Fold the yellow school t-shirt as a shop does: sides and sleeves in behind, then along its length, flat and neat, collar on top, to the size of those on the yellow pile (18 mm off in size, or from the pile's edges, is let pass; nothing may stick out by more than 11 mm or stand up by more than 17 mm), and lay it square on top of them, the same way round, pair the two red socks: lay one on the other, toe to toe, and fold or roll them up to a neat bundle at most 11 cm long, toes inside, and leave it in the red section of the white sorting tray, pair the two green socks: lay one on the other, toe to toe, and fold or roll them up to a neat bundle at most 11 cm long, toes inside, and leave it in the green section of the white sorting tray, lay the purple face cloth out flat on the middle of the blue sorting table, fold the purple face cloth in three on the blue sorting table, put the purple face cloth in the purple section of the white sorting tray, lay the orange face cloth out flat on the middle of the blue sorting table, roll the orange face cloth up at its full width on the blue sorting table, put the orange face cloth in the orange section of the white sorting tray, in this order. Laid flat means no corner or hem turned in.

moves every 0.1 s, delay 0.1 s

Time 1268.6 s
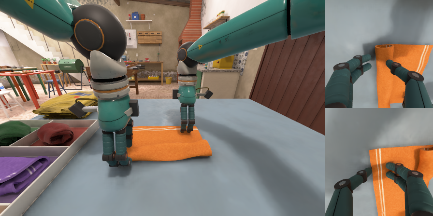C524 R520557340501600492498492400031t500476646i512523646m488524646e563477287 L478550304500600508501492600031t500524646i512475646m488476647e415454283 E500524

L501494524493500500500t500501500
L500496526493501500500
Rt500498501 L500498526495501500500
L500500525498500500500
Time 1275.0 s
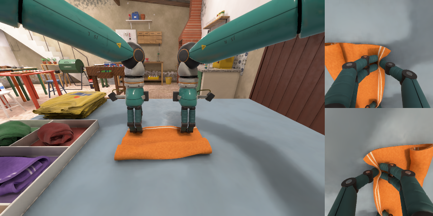C524 R520557336501600492498492400000t500492643i512508645m488508645e566477287 L479557336500600492501508600001t500509643i512490645m488491645e433472288 E500524

Ri500494498m500494498 Lm500507498
Rt500508497i500494498
Rm500494498
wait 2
R500498499i500493498 L500497499
R500493499501500501500 L501492498500501500500
R499490499503500501500 L501487498502501500500
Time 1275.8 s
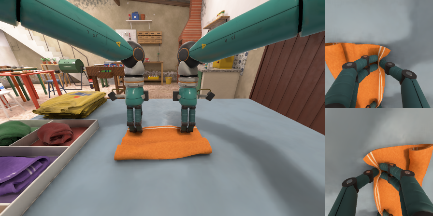C524 R520557336501600492498492400000t500492644i512508645m488508645e567476287 L479557336500600491501509600001t500509643i512490645m488491646e433472288 E500524

R499488498505500500500t500509496i500493497m500493497 L500484497505500500500
R500487494507500500500 L499483494507500500500t500491497i500507498
R501485490508500500500 L500482491509500500500
R501485488509500500500 L500482487509500500500m500508497
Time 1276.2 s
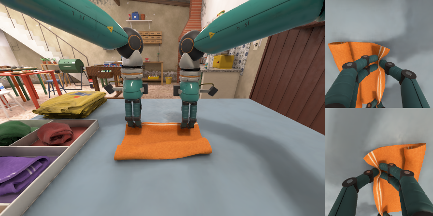C524 R520550334500600502498502400000t500492644i512508645m488508645e575469286 L479548334500600502502498600001t500509644i512490646m488491646e426462287 E500524

R501487486509500500500 L499483484509500500500t500491496i500508497
R501487484509500500500 L498484482509500500500m500509497
R501488482509500500500 L499485480509500500500
R500489481509500500500 L499487477509500500500t500490496
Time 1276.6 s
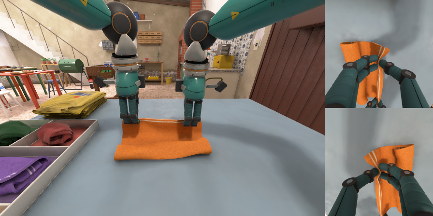C524 R520544327500599517498517401000t500492644i512508645m488508645e582462284 L478541326500599516502484599001t500509644i512490646m488491646e419453284 E500524

R499492481509500500500m500493498 L499489475509500500500i500508497
R499495481510500500500 L499493473509500500500
R500499480509500500500 L499497472509500500500i500509496m500509496
R500502479509500499500i500493497 L499502473510500500500i500509497e497492497
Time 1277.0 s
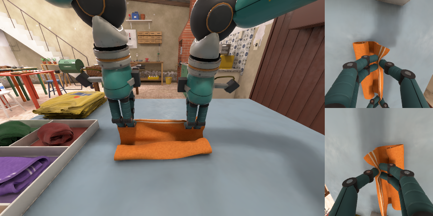C524 R520542319500595531498531405000t500492644i512508645m488508645e587458282 L478538315500595530502470595001t500509644i512490646m488491646e414446281 E500524

R500504481509500499500 L500504477509500500500e501496499
R500503488506500500500 L501504486505500500500
L501502495t500489495
hold
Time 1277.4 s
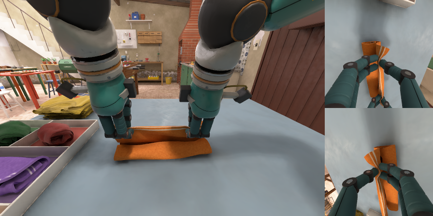C524 R520542314501592539498539408000t500492644i512508645m488507645e587458282 L478539309501592538502462592001t500509645i512491646m488491646e414446281 E500524

L500501500500500500500
L500500500
hold
hold
hold
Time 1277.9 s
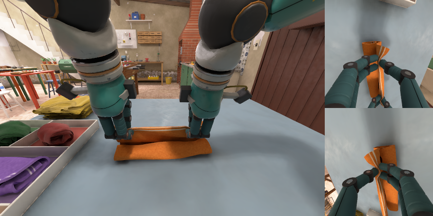C524 R520543314501592539499539408000t500492644i512508645m488507645e587458282 L478539309501592538502462592001t500509645i512491646m488491646e414446281 E500524

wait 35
R500500499501500500500 L500500499501500500500
R500501494505500500500 L500502491505500500500
R500503488509500500500 L500504483510499500500
R500504484512500500500e496505502 L501506481512499500500
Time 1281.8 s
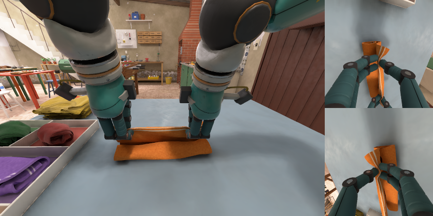C524 R520543312501590543499543410000t500491644i512507645m488507645e587459282 L478539307501590543502457590001t500509645i512491646m488491646e415447281 E500524

R500505484512500500500 L501508482513500500500
R499507485512500500500 L500511484512500500500
R498509484512500499500 L500512486512500500500e515520508
R499510485512500499500 L500513488512500500500e518523508
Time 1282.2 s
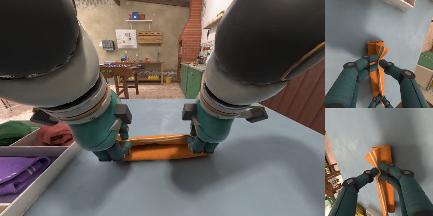C524 R520545306501581559499559419000t500491644i512507645m488507645e584465283 L478543300500581559501441581001t500509645i512491646m488491646e420455285 E500524

R500510486512500500500 L500513488512500500500e518526508
R501512488512500500500 L500513489512500500500e519529507
R500509491512500500500t500510495 L501510492512500500500
R500506494508500500500 L501506495508500500500
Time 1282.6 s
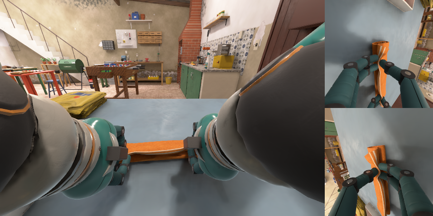C524 R520549301501569572499572431000t500491644i512507645m488507645e579474285 L478548295501569572501428569001t500509645i512491646m488492646e428466287 E500524

hold
hold
hold
L500501500
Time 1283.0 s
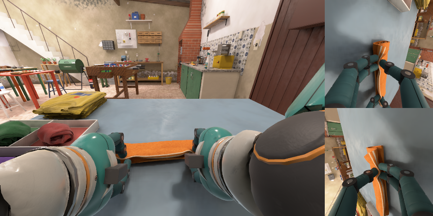C524 R520550300501566575499575434000t500491644i512507645m488507645e578476285 L478549295501566575501425566001t500509645i512491646m488492646e429468287 E500524

hold
R500500498501500500500e496499501 L500502500501500500500
R500500494503500500500e490501502 L500505498503500500500
R500502491505500500500e485503503 L499507497505500500500
R500503490506501500500e482506503 L499506497506500500500m500509497
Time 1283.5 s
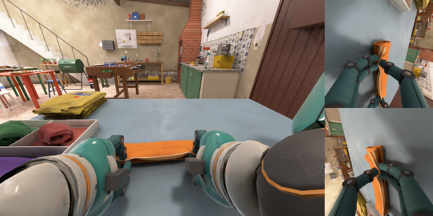C524 R520551298501563578499578437000t500491644i512507645m488507645e574476286 L478551294501563578501422563001t500509645i512491646m488492646e431471288 E500524

R500502492506500500500e484505502 L500504498505500500500
R500502496503500500500 L501502499503500500500
R500500500t500509496i500495498m500495498 Lt500490495i500507497m500507497
R500498501t500504499i500499500m500499500 L500498501t500495498i500503499m500503499
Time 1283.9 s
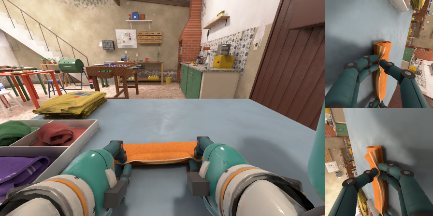C524 R520551296501559581499581441000t500491644i512507645m488507645e570478286 L478552294501558581501419558001t500510645i512491646m488492646e433475288 E500524

R500496502t500495500i500507501m500507501 L499496502t500505500i500495500m500494500
R500496502t500492501i500509502m500509502 L499495503t500507501i500493501m500492501
R500496502t500489501i500511501m500511501 L499496503t500510501i500490501m500490501
R500496502t500491501i500509501m500509501 L500497503t500508500i500492500m500491500
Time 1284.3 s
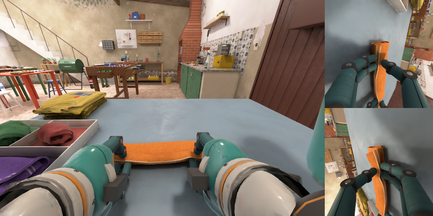C524 R520550297501559581499581441014t500484645i512515646m488515647e571476286 L478550295501559581501419559014t500516646i512485647m488485647e432473288 E500524

R500496503t500493500i500507500m500507500 L501496503t500507500i500493500m500493500
R500496503t500494500i500506500m500506500 L501496503t500506500i500494500m500494500
R501496503t500494500i500507500m500507500 L500497503t500506500i500493500m500494500
R501497503t500494500 L500497502t500506500i500494500m500494500
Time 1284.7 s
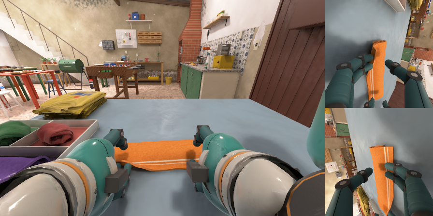C524 R520548298501559581499581441031t500476646i512523647m488523647e572474286 L478548296501559581501419559030t500524646i512477647m488477647e431471288 E500524

R500497502 L500498502t500504500
Rt500498500
R500500500
hold
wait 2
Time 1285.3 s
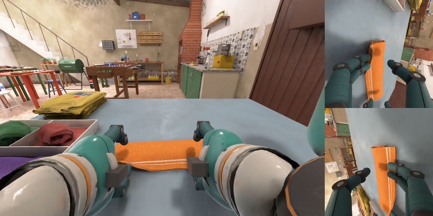C524 R520547298501559581499581441038t500472646i512527647m488527647e572474286 L478548296501559581501419559038t500528646i512473647m488473647e431470288 E500524

hold
hold
L500500499
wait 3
R500499497499500500500t500497500i500504500m500504500 L501498498498500500500t500503500i500497500m500497500
R500498495497500500500t500496500 L501497496496500500500t500504500i500496500m500496500
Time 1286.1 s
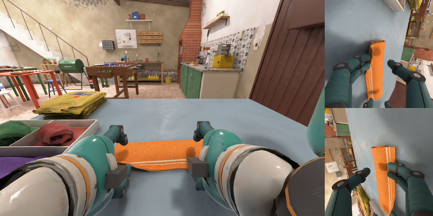C524 R520547298501559581499581441038t500472646i512527647m488527647e572474286 L478548296501559581501419559038t500528646i512473647m488473647e431470288 E500524

R500497497493500500500t500494500i500506500m500506500 L500497497494500500500t500506500i500494500m500494500
R500497500490500500500t500497500i500503500m500503500e510484499 L500498500491500501500t500503500i500497500m500497500e491483499
R500497502489500500500t500494500i500507500m500507500e511482498 L500497502489500500500t500506500i500493500m500493500e489479498
R500498502488500500500t500497500i500504500m500504500e512483497 L500497502488500500500t500503500i500496500m500496500
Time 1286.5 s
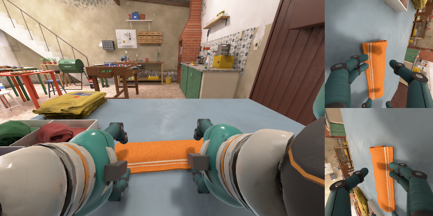C524 R520546297501567574499574433048t500467646i512532647m488532647e576468286 L479547295501567574501426567048t500533646i512468647m488468647e427464287 E500524

R501499503486500500500t500491500i500509500m500509500e515482496 L500499503486500500500t500509500i500491500m500491500
R501499506484500500500t500496500i500503500m500503500e516480495 L500499505484500500500t500503500i500497500m500497500
R500500507483500500500t500490500i500510500m500510500e515481494 L500499507483500500500t500510500i500490500m500490500
R499500507483500501500t500497500i500504500m500504500e513483494 L500499508482500500500t500504500i500496500m500496500
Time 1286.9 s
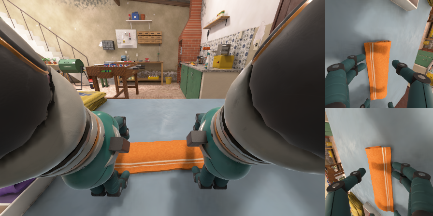C524 R520546298502581558499558419062t500460646i512539647m488539647e582461284 L478547296500581558501442581062t500540646i512461647m488461647e421455285 E500524

R500501507483500501500t500489500i500511500m500511500 L500501508482500500500t500511500i500489500m500489500
R500503508483500500500t500496500i500504500m500504500 L500504508483500500500t500504500i500496500m500496500
R500503509483500500500t500489500i500511500m500511500 L500503509483500500500t500511500i500489500m500489500
R499504508483500500500t500496500i500504500m500504500 L500503509483500500500t500504500i500496500m500496500
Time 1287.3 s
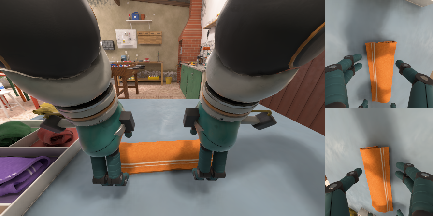C524 R520548301501593536499536407079t500451646i512548647m488548647e585457282 L479548299500594535501465593080t500549646i512452647m488452647e417451283 E500524

R500505507485500500500t500491500i500509500m500509500 L500505507486500500500t500509500i500491500m500491500
R500505506487500501500t500497499i500503499m500503499 L500506505488500500500t500503500i500497500m500497500
R500505506489500501500t500493499i500507499m500507499 L500506504488500500500t500507499i500493499m500493499
R500505505490500500500t500495500 L500504504489500500500
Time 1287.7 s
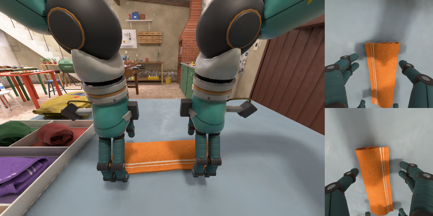C524 R520550304500599515498515401095t500443645i512555647m488555647e585458282 L479550302500599515501485599095t500557646i512445647m488445647e417452283 E500524

R499504503493500500500i500504500 L500502503m500496500
L500501501498500500500i500498500
hold
hold
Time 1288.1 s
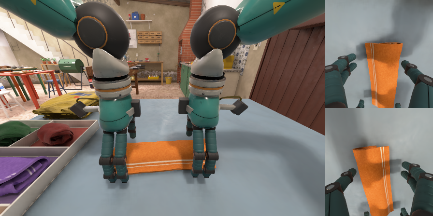C524 R520551305500600507498507400104t500439646i512560646m488559646e584460283 L479551302500600507501493600104t500561645i512440646m488440647e417453283 E500524

R501500503499500500500t500506500i500495500m500495500 L501499504499500500500t500494500i500505500m500504500
R502500507498500500500t500514500i500488500m500487500 L503499508498500500500t500486500i500513500m500511500
R503500511497500500500t500512500i500488500 L504499512497500500500t500488500m500511500e507501503
R503500513496500500500t500508500i500488500m500488500e496500502 L504499513496501500500t500492500i500512500m500511500
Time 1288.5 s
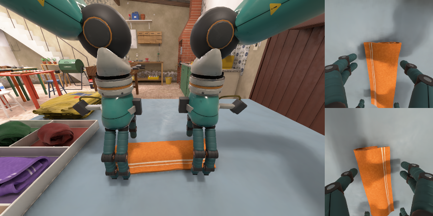C524 R520551306500600505498505400088t500447646i512553646m488552646e584460283 L480551304500600505501495600088t500552645i512448646m488446647e418454284 E500524

R502500512496499500500i500495500m500495500 L502500512496501500500i500505500m500504500
R501500510496499500500t500503500i500495500m500495500 L501501511496500500500t500497500i500505500m500505500
R500506506497500499500t500506500i500495500m500496500 L501507508497500500500t500504500i500501500m500501500
R501511505498500499500t500498500i500497500m500497500 L502511505498500500500t500501501i500505500m500505500
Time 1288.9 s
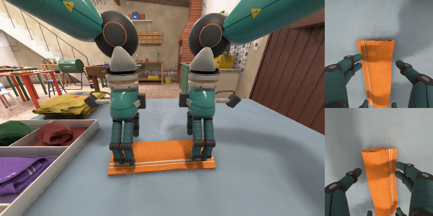C524 R521551311500600499499499400074t500453646i512544646m488544646e582461284 L481551309500600499502501600075t500547645i512456646m488454647e421457285 E500524

R500511503499500500500t500503500i500494500m500494500 L500512502t500499500i500502500m500503500
R500509501i500498500m500498500 L499510501t500495500m500504500
R499507499500500500500 L500507500500500500500t500495500m500502500
R499505499t500500499i500499500m500499500 L500506500499500500500t500499500i500501500m500501500
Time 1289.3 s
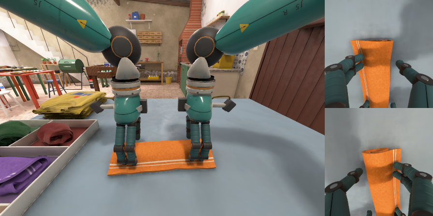C524 R521555312500600497499497400066t500456646i512540646m488539646e581464284 L481555310500600498502502600071t500546646i512458646m488457647e422460286 E500524

R499503500t500505500i500495500m500495500 Lt500494500i500506500m500505500
R500501500t500503500i500500501m500501500 Lt500498500i500500501m500501500
Ri500501500 Lt500495500i500504500m500504500
Rm500503500 Lt500501500i500497500m500498500
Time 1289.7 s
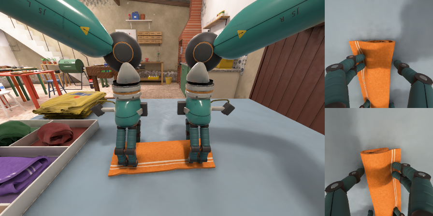C524 R521556312500600497499497400062t500459646i512538647m488538646e581465284 L481557310500600497502503600065t500542646i512460647m488460647e422460286 E500524

Rm500501500 Lt500501500
hold
Li500499500
hold
Rt500501500i500499500m500499500 Lm500501500
Rt500505500i500496500m500496500 Lt500496500i500503500m500503500
Rt500501500i500499500m500499500 Li500504500
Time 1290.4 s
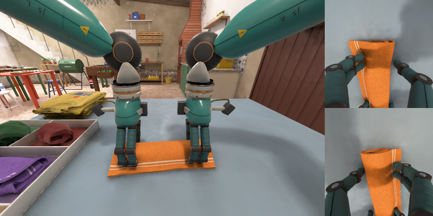C524 R521556312500600497499497400061t500460646i512539647m488539646e581465284 L481556310500600497502503600066t500542646i512459647m488459647e422460286 E500524

Rt500505500i500496500m500496500 Li500503500
Rt500507499i500494500m500494500 Lt500499500i500501500m500501500
Rt500505500i500496500m500496500 Li500501500m500501500
Rt500506499i500494499m500494499
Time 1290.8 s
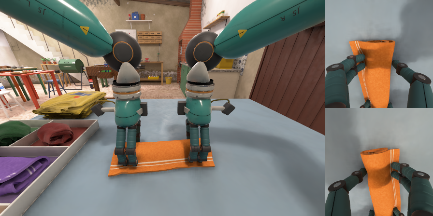C524 R521556312500600497499497400050t500467645i512534647m488534647e581465284 L481556310500600497502503600061t500539646i512461647m488461647e422460286 E500524

Lt500496500i500503500m500503500
Ri500497500m500497500 Lt500497500i500504500m500504500
Rt500501500i500498500m500498500 Lt500496500i500503500m500503500
Lt500493499i500506499m500506499
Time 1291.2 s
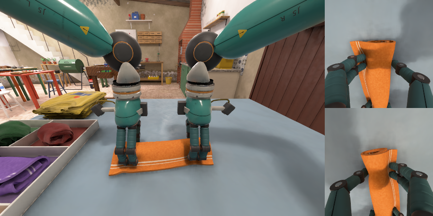C524 R521556312500600497499497400043t500470645i512530646m488530646e581465284 L481556310500600497502503600056t500536646i512463647m488464647e422460286 E500524

Lt500491498i500508499m500507499
Lt500491498i500508499m500508499
Rt500499500i500501500m500500501 Lt500493499i500507500m500507500
Lt500494499i500506499m500506499
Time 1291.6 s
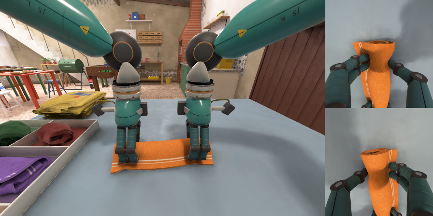C524 R521556312500600497499497400043t500470645i512530646m488530646e581465284 L481556310500600497502503600039t500527644i512471646m488471646e422460286 E500524

Rt500503500i500497500m500498500 Lt500495500i500506500m500505500
Rt500507499i500494499m500495499 Li500504500
Rt500509498i500493499m500494498 Lt500499500i500502500m500502500
Rt500508499i500494499m500494499 Lt500497500i500503500m500504500
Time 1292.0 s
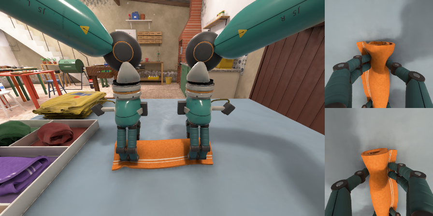C524 R521556312500600497499497400035t500475644i512526646m488527646e581465284 L481556310500600497502503600032t500524644i512475646m488475646e422460286 E500524

Rt500506499i500495499m500494499 Lt500498500m500503500
Rt500505500i500495500 Lt500496500i500504500m500504500
Rt500505500i500495500m500495500 Lt500494499i500505499m500506499
Ri500495500 Lt500493499i500506499
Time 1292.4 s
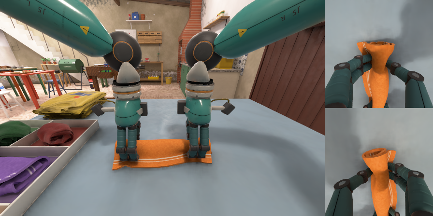C524 R520556312500600498499498400026t500479644i512523646m488522645e581465284 L481556310500600497502503600027t500522644i512477646m488477646e422460286 E500524

Rt500505499i500494499m500495499 Lm500506499
Rm500496499 Lm500504499
Rt500501500i500497500m500498500 Lt500499500i500502500
Rt500499501i500499501 L500501501t500501501m500501500
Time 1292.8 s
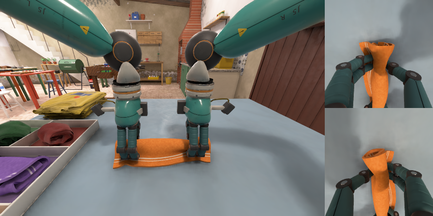C524 R521556312500600497499497400019t500483643i512519645m488520645e581465284 L481556310500600497502503600020t500517644i512480645m488480646e422460286 E500524

Rt500498501i500500501m500500501 Lt500502501
Rt500498501 Li500500501
hold
Lm500500501
Rt500501500i500498500m500498500 L500501500501500500500t500499500i500502500m500502500
R500500499501500500500t500503499i500497499m500496499 L500500499502500500500t500497499i500504499m500504499
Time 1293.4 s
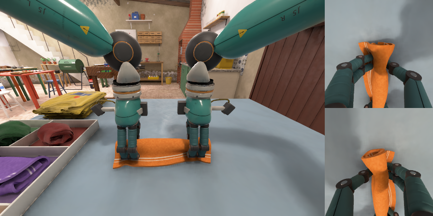C524 R521556312500600497499497400022t500481644i512519646m488520646e581465284 L481556310500600497502503600022t500519644i512480647m488480647e422460286 E500524

R500500499502501500500 L500500499503499499500t500496499
Rt500504499i500497499 L500500499
R499500500501500501500 L500500500501500500500
hold
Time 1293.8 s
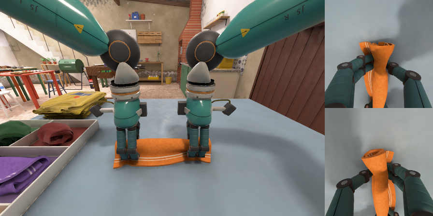C524 R521556311500600500498500400018t500483644i512518646m488518646e582464284 L481556310500600500501500600019t500517644i512481646m488482646e421459286 E500524

R500500500t500502500 L501500500
R500498499502500500500m500497500 L500497499502500500500
R500495499504500499500i500498500 L500494499504500500500m500503500
R501493499506500499500i500497500 L499491499506500500500
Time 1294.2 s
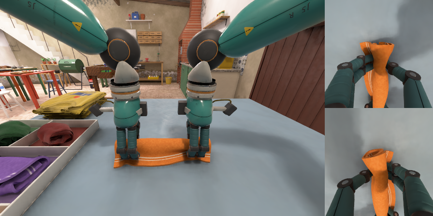C524 R520555311500600503498503400017t500483644i512517646m488517646e582463284 L481555310500600503501497600018t500517644i512482646m488482646e421458285 E500524

R502492499507500500500t500503499m500497499 L499490498507500500500i500503500
R501490498509500500500 L501490498509500500500
R500489497509500500500t500504499i500498499 L502490498509500500500t500497499i500503499
R499490496509500500500m500498500 L500490497509500500500m500503499e500486497
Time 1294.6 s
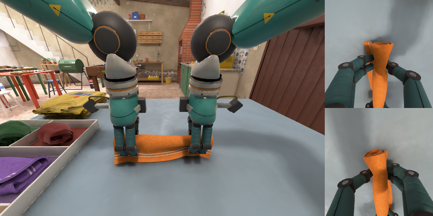C524 R521551311500599515498515401015t500484644i512515646m488516645e584458283 L481550309500599515501485599017t500517644i512483646m488483646e420453284 E500524

R499491497508500500500 L498491497508500500500e500487497
R499493498506500500500 L499492499506500500500
R500496500503500500500i500498500 L500496500503500500500
R500498501502500500500 L500498500502500500500
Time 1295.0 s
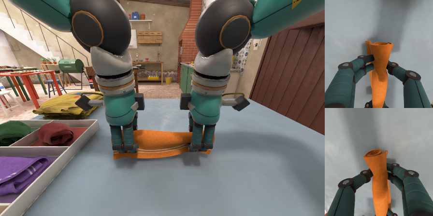C524 R521548310500597524498524403014t500484644i512515645m488516646e585456282 L481547309501597524501476597017t500517644i512483646m488483646e419449283 E500524

R500499500
Rm500498499
hold
R500500501501500500500 L500501500501500500500
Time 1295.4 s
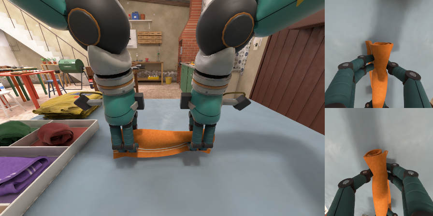C524 R520548310500597525498525403013t500484644i512515646m488515645e585456282 L481547309501597525501475597017t500517644i512483646m488483646e419449283 E500524

R500499502506500499500m500498500 L500501501505500500500
R501499502511500499500 L500501501510500501500
R501499502514500500500e498498501 L500500503514500501500
R501500503515500500500 L501500504516500500500
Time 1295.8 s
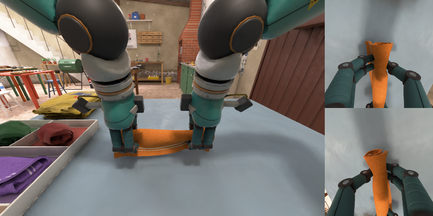C524 R521547311501593538499538407013t500484644i512514646m488515646e585455282 L481547310500593538502462593017t500517644i512483646m488483646e420449284 E500524

R500500504517500500500t500504499 L500500504517500500500
R500501504517500500500 L500501504517500500500e507509503
R500503504517500500500i500498500 L501502504517500500500e508512504
R500503504516500499500 L501502503516500500500e508515504
